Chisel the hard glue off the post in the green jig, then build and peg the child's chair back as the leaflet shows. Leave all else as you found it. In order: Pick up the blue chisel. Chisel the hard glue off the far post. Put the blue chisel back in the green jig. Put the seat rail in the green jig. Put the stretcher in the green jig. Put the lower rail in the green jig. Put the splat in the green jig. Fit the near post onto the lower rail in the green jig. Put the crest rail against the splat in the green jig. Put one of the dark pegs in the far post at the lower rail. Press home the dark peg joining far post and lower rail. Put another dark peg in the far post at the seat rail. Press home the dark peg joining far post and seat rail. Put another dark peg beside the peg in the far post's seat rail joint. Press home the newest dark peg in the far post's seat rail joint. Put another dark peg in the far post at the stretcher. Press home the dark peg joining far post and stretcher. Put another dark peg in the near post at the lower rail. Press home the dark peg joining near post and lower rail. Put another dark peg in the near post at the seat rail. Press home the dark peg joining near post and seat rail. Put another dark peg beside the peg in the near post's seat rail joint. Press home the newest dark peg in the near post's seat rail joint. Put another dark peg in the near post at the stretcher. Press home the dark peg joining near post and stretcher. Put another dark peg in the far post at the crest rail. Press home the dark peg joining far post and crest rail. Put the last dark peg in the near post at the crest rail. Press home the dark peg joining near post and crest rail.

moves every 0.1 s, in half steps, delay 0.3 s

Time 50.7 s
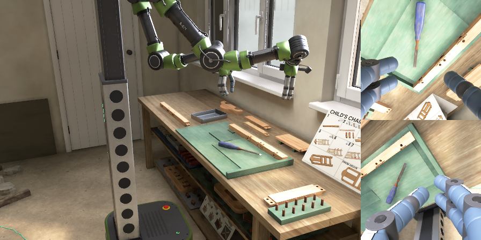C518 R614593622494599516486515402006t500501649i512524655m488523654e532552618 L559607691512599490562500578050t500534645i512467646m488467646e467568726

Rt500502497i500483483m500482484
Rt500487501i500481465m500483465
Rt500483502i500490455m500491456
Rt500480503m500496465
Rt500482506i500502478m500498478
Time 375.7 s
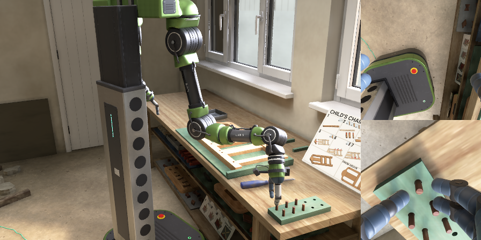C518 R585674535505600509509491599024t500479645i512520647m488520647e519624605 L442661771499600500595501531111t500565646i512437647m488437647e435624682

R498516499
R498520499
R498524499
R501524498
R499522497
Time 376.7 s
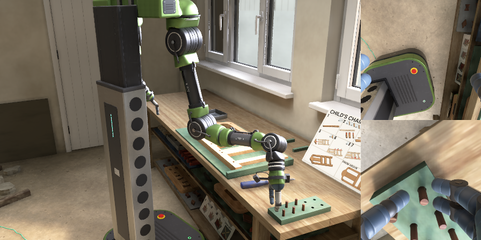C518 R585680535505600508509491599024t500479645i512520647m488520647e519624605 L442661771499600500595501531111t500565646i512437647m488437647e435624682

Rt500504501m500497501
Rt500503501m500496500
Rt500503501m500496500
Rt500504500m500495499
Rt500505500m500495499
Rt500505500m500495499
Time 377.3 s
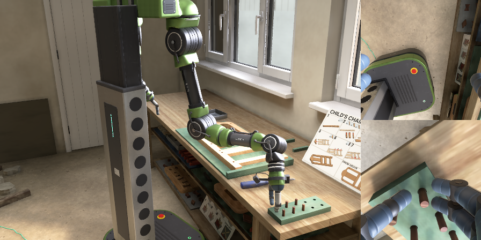C518 R585681535505600508509491599020t500481646i512520647m488518647e519624605 L442661771499600500595501531111t500565646i512437647m488437647e435624682

Rt500505499m500495499
Rt500505499m500495499
Rm500495499
Rt500504499m500495499
Rt500505499
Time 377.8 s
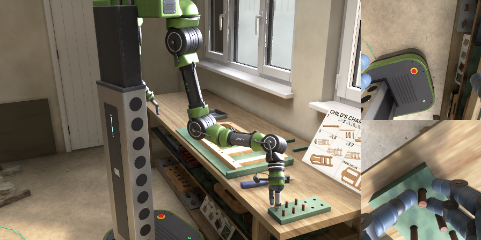C518 R585681535505600508509491599012t500487646i512520647m488512646e519624605 L442661771499600500595501531111t500565646i512437647m488437647e435624682

Rt500506499m500494498
hold
Rt500506498
Rt500506497
R497494501
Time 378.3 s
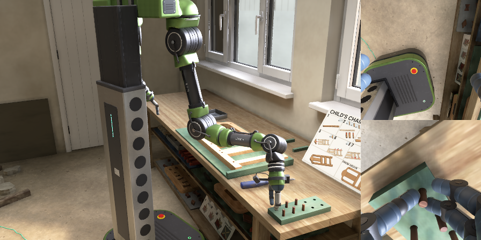C518 R585681535505600508509491599007t500491646i512520647m488510646e519624605 L442661771499600500595501531111t500565646i512437647m488437647e435624682

R497490501
R497482501
R498478499
R498474499
R498472499
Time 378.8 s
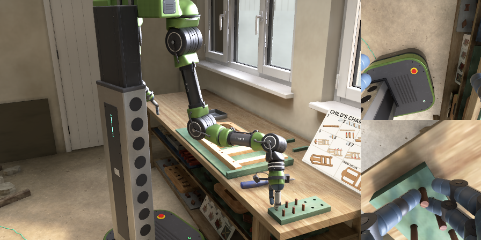C518 R585680535505600508509491599006t500492645i512520647m488511646e519624605 L442661771499600500595501531111t500565646i512437647m488437647e435624682

R497468501
R495464508500498500500
R492460519500494500500
R486456536500488500500
R480448552500482500500
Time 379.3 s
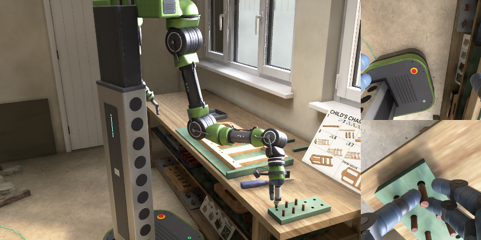C518 R585675535505600508509491599006t500492645i512520647m488511646e519624605 L442661771499600500595501531111t500565646i512437647m488437647e435624682

R472454575500474500500
R467466598500468500500
R461482615500462500500
R457492620500460500500
R456496619501460498500
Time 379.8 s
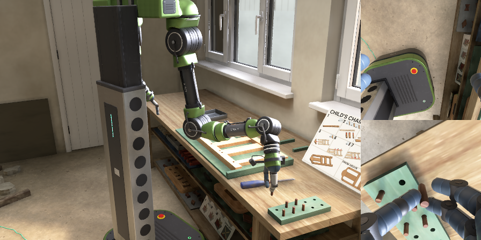C518 R581665545504600508498492600006t500492645i512520647m488511646e514625610 L442661771499600500595501531111t500565646i512437647m488437647e435624682

R458498619501460498500
R461498618501458498500
R462500621500458500500
R462502621500458500500
R464504620500460500500
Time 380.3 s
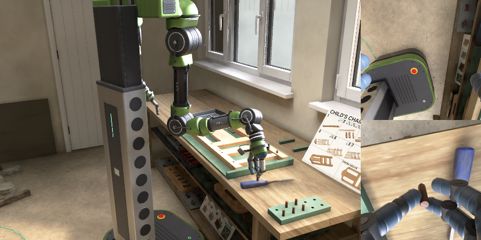C518 R573664570502600508469493595006t500492645i512520647m488511646e496626624 L442661771499600500595501531111t500565646i512437647m488437647e435624682

R469502602503466499500
R481502566503478499500
hold
hold
hold
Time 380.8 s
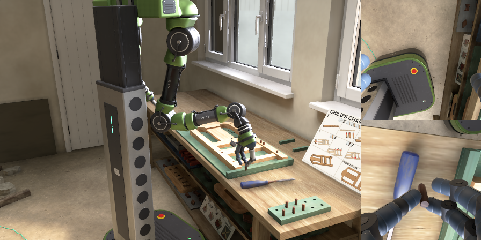C518 R566664594500600508444493582006t500492645i512520647m488511646e476623628 L442661771499600500595501531111t500565646i512437647m488437647e435624682

hold
hold
hold
hold
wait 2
R519500503500498500500
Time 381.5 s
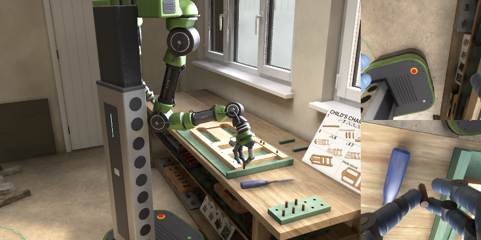C518 R565664596500600509442493581006t500492645i512520647m488511646e473622628 L442661771499600500595501531111t500565646i512437647m488437647e435624682

R541498507500496500500
R560498518500494500500
R569498530500492500500
R560500558501488498500
R543500583501482498500
R524500606501478498500
R508500615500474500500
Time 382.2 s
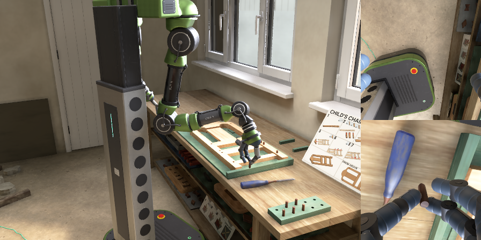C518 R573664598499600508439493579006t500492645i512520647m488511646e480624624 L442661771499600500595501531111t500565646i512437647m488437647e435624682

R489500619500472500500
R473502618501468498500
R459502617503464499500
R454500614503462499500
R452498610502460501500
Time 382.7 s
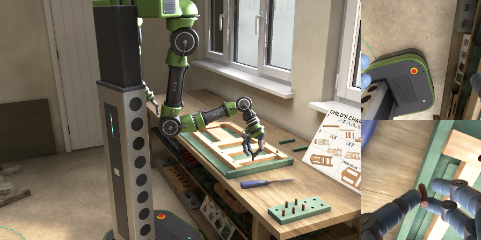C518 R579664619498600508428494569006t500492645i512520647m488511646e483625618 L442661771499600500595501531111t500565646i512437647m488437647e435624682

R453498605502460501500
R449500603502460501500
R445500603503460502500
R437500600503460502500
R430500595502460501500
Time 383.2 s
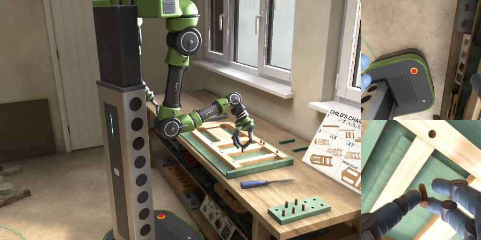C518 R570664643497600507412494547006t500492645i512520647m488511646e481624609 L442661771499600500595501531111t500565646i512437647m488437647e435624682

R425498592502460501500
R421496592502458501500
R421498592502458501500
R424506591502460501500
R428520584502466501500
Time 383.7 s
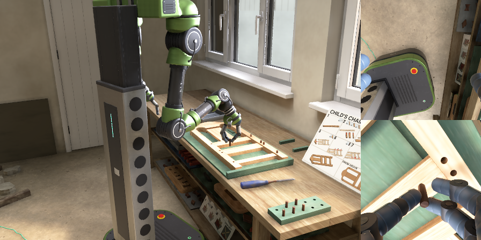C518 R557664664495600505402494519006t500492645i512520647m488511646e486624602 L442661771499600500595501531111t500565646i512437647m488437647e435624682

R436530575503470502500
R448532561503478502500
R459528548502484501500
R476518530502490501500
hold
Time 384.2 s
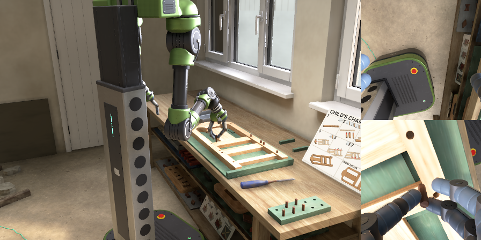C518 R542667683494600504400494492006t500492645i512520647m488511646e494625602 L442661771499600500595501531111t500565646i512437647m488437647e435624682

hold
hold
hold
R499500497
R502502497
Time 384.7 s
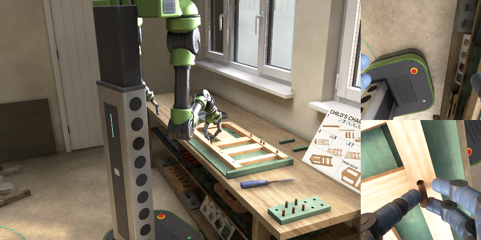C518 R537671689493600504401493485006t500492645i512520647m488511646e496625603 L442661771499600500595501531111t500565646i512437647m488437647e435624682

R502504497499500502500
R502504497
R501506498
R501508498
R501508498
R501508498
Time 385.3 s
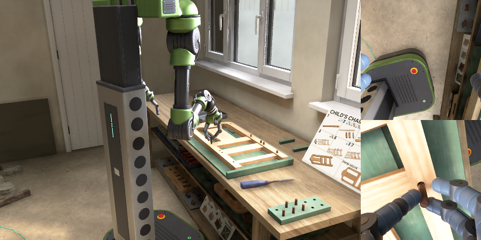C518 R537671689492600504401493485006t500492645i512520647m488511646e496625603 L442661771499600500595501531111t500565646i512437647m488437647e435624682

R499506497
R499506497
hold
R498502499
hold
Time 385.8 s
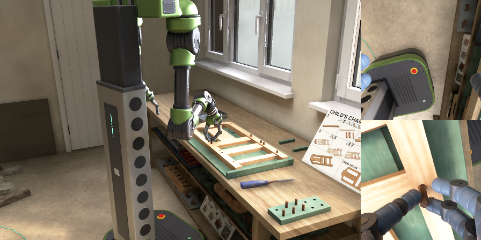C518 R538673689492600504401492485006t500492645i512520647m488511646e496625603 L442661771499600500595501531111t500565646i512437647m488437647e435624682

hold
hold
R499502497
R501506498
R501508498
R500510500
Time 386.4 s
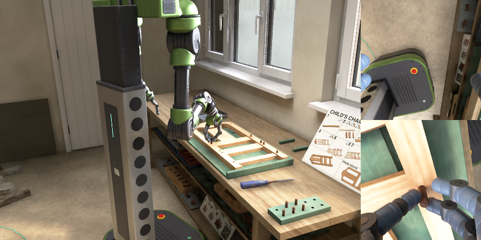C518 R538673689492600504401492485006t500492645i512520647m488511646e496625603 L442661771499600500595501531111t500565646i512437647m488437647e435624682

R500510500
R499512497
R499510497
R499508497
hold
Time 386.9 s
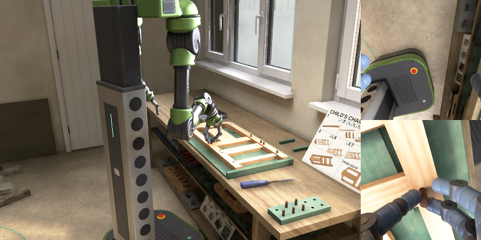C518 R538675689492600504401492485006t500492645i512520647m488511646e496625603 L442661771499600500595501531111t500565646i512437647m488437647e435624682

hold
hold
Rt500499500m500495498
Rm500498499
Ri500501500m500501500
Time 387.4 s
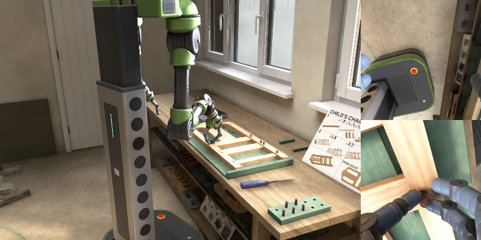C518 R538677689492600504401492485006t500492645i512520647m488511646e496625603 L442661771499600500595501531111t500565646i512437647m488437647e435624682

Rt500499500i500503500m500502500
R501496498t500497500i500504500m500503500
R500490500t500496500i500505500m500504500
R500482500t500490500i500505500m500508500
R499476502t500491500i500502500
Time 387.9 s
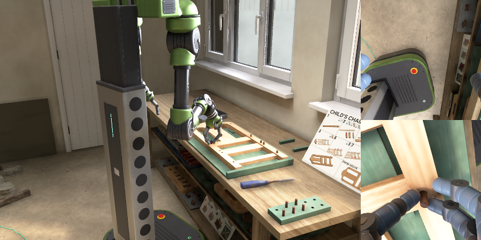C518 R538677689492600504401492485010t500490646i512522647m488513647e496625603 L442661771499600500595501531111t500565646i512437647m488437647e435624682

R494476501499500497500i500498500m500504500
R488478500498500496500i500495500
R481482500497500493500i500494500
R477486499497500491500i500496500
R474492500497500491500
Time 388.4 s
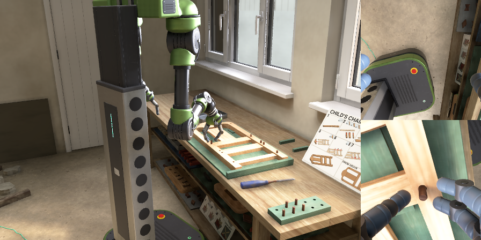C518 R537673689493600503401493485025t500480646i512525647m488520647e496625603 L442661771499600500595501531111t500565646i512437647m488437647e435624682

R473494501495500492500
R477496502496500495500
R484498502496500495500
hold
hold
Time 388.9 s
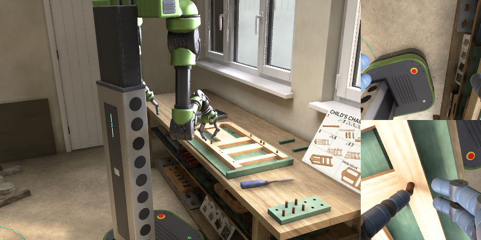C518 R533671689498600501401498485024t500479646i512520647m488520647e498625602 L442661771499600500595501531111t500565646i512437647m488437647e435624682

hold
R498502499
R498504499
hold
R500504500
R500506500
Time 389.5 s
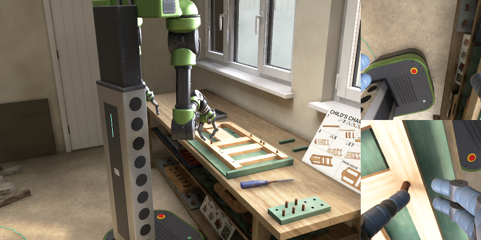C518 R531671689500600499401500485024t500479646i512520647m488520647e499625603 L442661771499600500595501531111t500565646i512437647m488437647e435624682

R500510500
R498512499
R498514499t500499500
R498516496
R498518496
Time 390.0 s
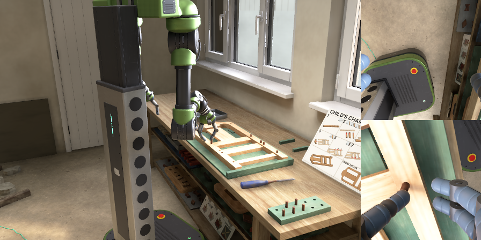C518 R531672689500600499401500485023t500480645i512520647m488520647e499625603 L442661771499600500595501531111t500565646i512437647m488437647e435624682

R498520496
R499522497t500497502
R499522497
Rt500496502
hold
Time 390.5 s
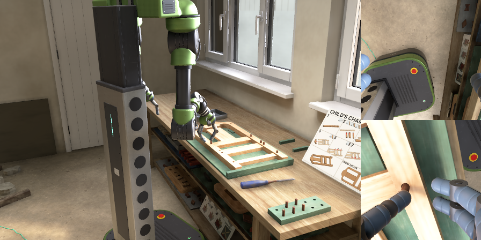C518 R531673689501600500401501485022t500481644i512520647m488520647e499625602 L442661771499600500595501531111t500565646i512437647m488437647e435624682

Rt500494503
R499516497
Rt500494503
Rt500493503
hold
R499506497t500492503
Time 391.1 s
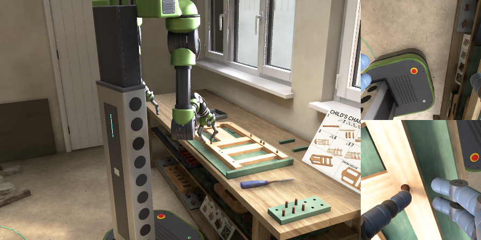C518 R531674690502600500401502485022t500481644i512520647m488520647e499625602 L442661771499600500595501531111t500565646i512437647m488437647e435624682

R499490497
R512474486499504504500t500492503
R533462471501510503500
R557462449501518503500t500502499
R579472430502526501500t500505498
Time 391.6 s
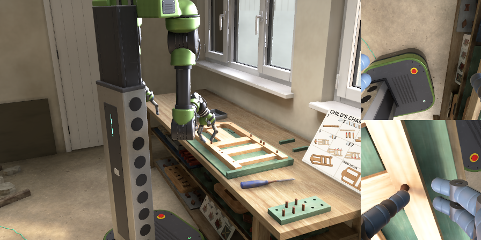C518 R531674689501600500401501485025t500478646i512520647m488520647e499625602 L442661771499600500595501531111t500565646i512437647m488437647e435624682

R589484415502532501500t500505498
R590492406503534499500t500503499
R588498405501536498500
R587498404501536498500t500501500
R585498403501536498500
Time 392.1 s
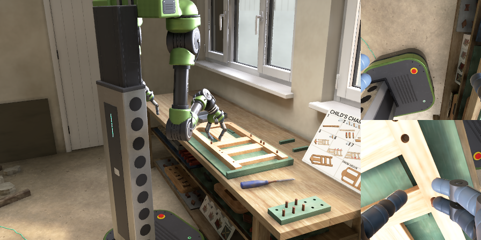C518 R543668679499600501400499498026t500477646i512520647m488520647e494624600 L442661771499600500595501531111t500565646i512437647m488437647e435624682

R583496399501536498500
R580496397501536498500
R572498394501538498500
R567498391501538498500
R563500388500538500500
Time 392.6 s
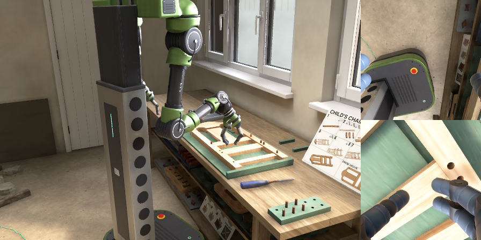C518 R560667661499600503402498522024t500479646i512520647m488520647e484623602 L442661771499600500595501531111t500565646i512437647m488437647e435624682

R563500386498538499500
R561502382498538499500
R557502380500538500500
R554502377500540500500
R548500376500540500500
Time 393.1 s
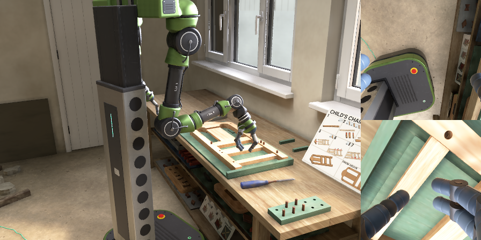C518 R576667637499600505413497549024t500479646i512520647m488520647e482624612 L442661771499600500595501531111t500565646i512437647m488437647e435624682

R541498371500540500500
R534496372500538500500
R528496370500538500500
R520498370500538500500
R514502368500538500500
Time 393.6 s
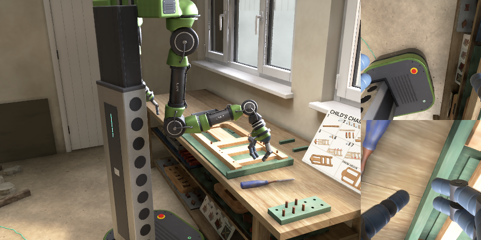C518 R587667611500600506430496572024t500479646i512520647m488520647e490626620 L442661771499600500595501531111t500565646i512437647m488437647e435624682

R512506369500538500500
R512506369500538500500
R507506368500536500500
R502502365500536500500
R495500365499536502500
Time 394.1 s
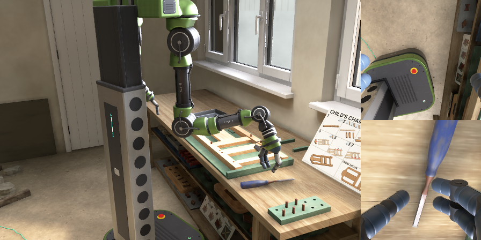C518 R592667584502600508452494588024t500479646i512520647m488520647e501627620 L442661771499600500595501531111t500565646i512437647m488437647e435624682

R491498368499536502500
R489502371499536502500
R489506374502534501500
R488514383502532501500
R485524392500528500500
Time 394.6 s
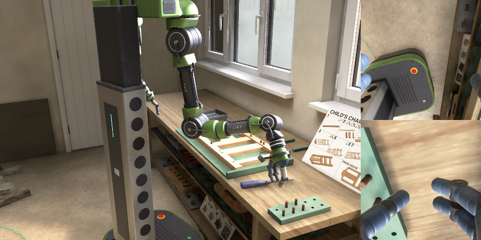C518 R592668556503600508477493597024t500479646i512520647m488520647e514626613 L442661771499600500595501531111t500565646i512437647m488437647e435624682

R482530407500524500500
R483530424498520499500
R486524448498514499500
hold
R497504491
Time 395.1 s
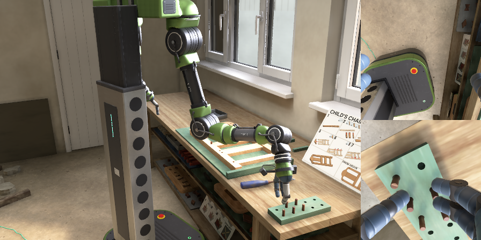C518 R590672532505600509499491600024t500479646i512520647m488520647e523623601 L442661771499600500595501531111t500565646i512437647m488437647e435624682

hold
hold
hold
hold
hold
hold
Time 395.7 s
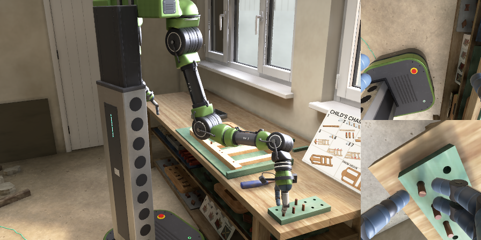C518 R588675525506600508505492600024t500479646i512520647m488520647e524621598 L442661771499600500595501531111t500565646i512437647m488437647e435624682

hold
R497500501
R497504501
R497510501
R497514501
R499516502
R499518502
R499516502
R499512502
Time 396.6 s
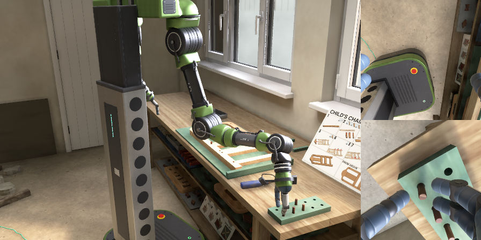C518 R588677525506600508505492600024t500479646i512520647m488520647e524621598 L442661771499600500595501531111t500565646i512437647m488437647e435624682

R499506502
hold
R499500502
hold
hold
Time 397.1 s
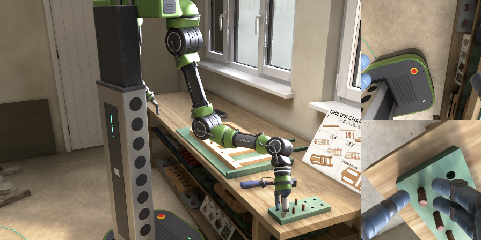C518 R588680525506600508505492600024t500479646i512520647m488520647e524622598 L442661771499600500595501531111t500565646i512437647m488437647e435624682

Rt500503501m500496500
hold
Rt500503501
Rt500505500m500496500
Rt500505500m500496500
Rt500506499m500495499
Rt500506499m500495499
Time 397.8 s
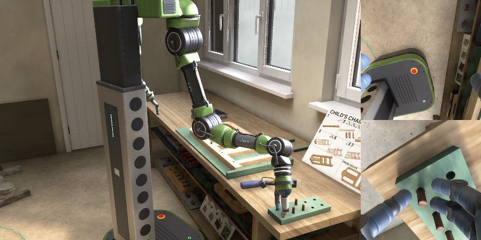C518 R588680525506600508505492600019t500482647i512520647m488517647e524622598 L442661771499600500595501531111t500565646i512437647m488437647e435624682

Rt500505499m500495499
Rm500495499
Rt500504499m500495499
Rt500505499m500494498
Rt500506498
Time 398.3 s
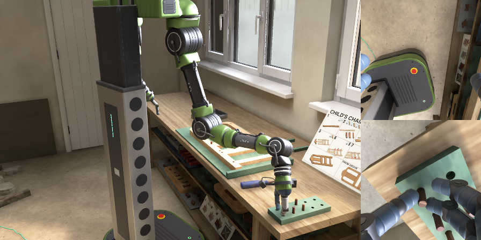C518 R588680525506600508505492600009t500489646i512520647m488511646e524622598 L442661771499600500595501531111t500565646i512437647m488437647e435624682

Rt500507498m500493497
Rt500507497
hold
R499494502
R500488500
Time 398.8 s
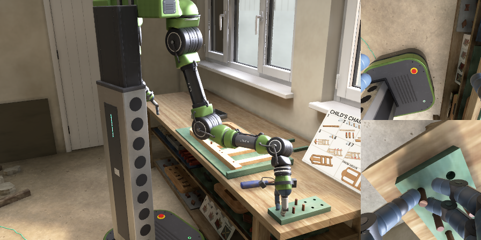C518 R588680525506600508505492600007t500491646i512520647m488510646e524622598 L442661771499600500595501531111t500565646i512437647m488437647e435624682

R500482500
R497476501
R497472501
R496470502
R497468501
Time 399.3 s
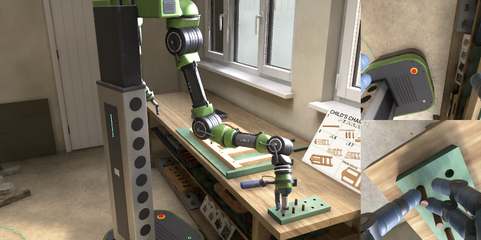C518 R589679525506600508505492600007t500492645i512520647m488511646e524622598 L442661771499600500595501531111t500565646i512437647m488437647e435624682

R497466508502498501500
R503464521502494501500
R507460540500490500500
R512456558500484500500
R514460581500478500500
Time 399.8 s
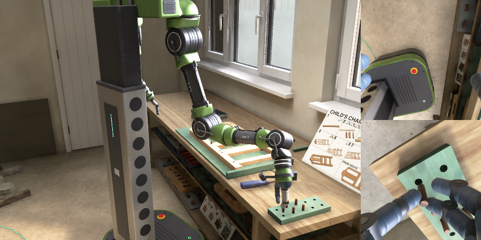C518 R588672526505600508505492600007t500492645i512520647m488511646e524622599 L442661771499600500595501531111t500565646i512437647m488437647e435624682

R515470605500472500500
R516482622500470500500
R513492630502468501500
R510498631502466501500
R508500630503464499500
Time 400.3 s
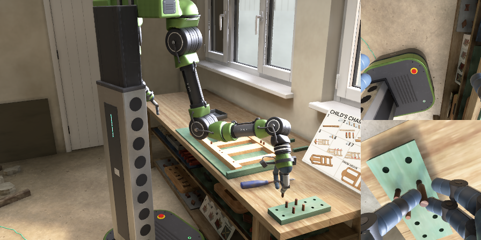C518 R591665541504600508491492599007t500492645i512520647m488511646e521624605 L442661771499600500595501531111t500565646i512437647m488437647e435624682

R505500628501464498500
R499496629501464498500
R493496627501464498500
R486496627503464499500
R480500626502464501500
